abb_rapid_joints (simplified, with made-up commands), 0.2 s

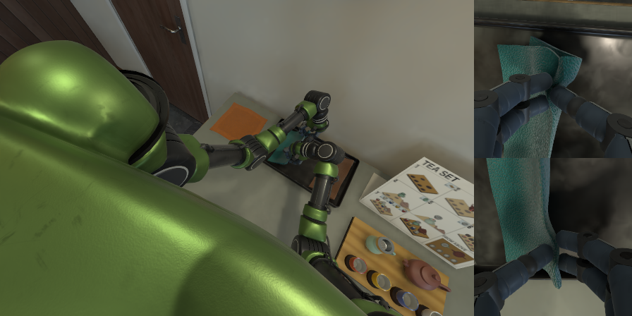R joints -21 9 103 42 -86 116, 502 33 83, 10 15 -98, 1 -99 -15, 1, tips 0 -8 143, 12 11 146, -12 9 145. L joints -15 34 68 29 -88 105, 673 37 83, 10 15 -98, 1 -99 -15, 0, tips 0 6 143, 12 -9 146, -12 -9 146. Torso joints 604. Base. Head 37 65. Camera 83 37 807, 33 25 -91, 61 -80 0
T_ROB_R: MoveAbsJ [-20.8,8.5,103.4,42.4,-86.2,115.6], v10, fine, tool0;
T_ROB_R: g_MoveTo 1.0;
T_ROB_R: Set_thumb [0.0,-8.0,143.2];
T_ROB_R: Set_index [11.5,10.7,145.6];
T_ROB_R: Set_middle [-11.5,9.3,144.9];
T_ROB_L: MoveAbsJ [-14.6,34.4,67.9,28.9,-88.4,105.2], v10, fine, tool0;
T_ROB_L: g_MoveTo 0.0;
T_ROB_L: Set_thumb [0.0,6.1,142.8];
T_ROB_L: Set_index [11.5,-9.4,145.6];
T_ROB_L: Set_middle [-11.5,-9.5,145.8];
Set_torso [604.5];
Set_base [0.0,0.0,0.0];
Set_head [37.3,65.3];

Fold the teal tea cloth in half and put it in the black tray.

T_ROB_R: MoveAbsJ [-17.5,6.8,103.7,45.7,-86.3,112.2], v80, fine, tool0;
T_ROB_R: g_MoveTo 0.0;
T_ROB_R: Set_thumb [0.0,3.6,137.9];
T_ROB_R: Set_index [11.5,0.0,141.2];
T_ROB_R: Set_middle [-11.5,1.3,141.7];
T_ROB_L: MoveAbsJ [-17.0,35.2,65.5,26.6,-86.0,106.2], v80, fine, tool0;
T_ROB_L: Set_thumb [0.0,-4.9,137.6];
T_ROB_L: Set_index [11.5,0.2,141.8];
T_ROB_L: Set_middle [-11.5,1.2,141.5];
Set_base [-0.1,0.1,0.0];
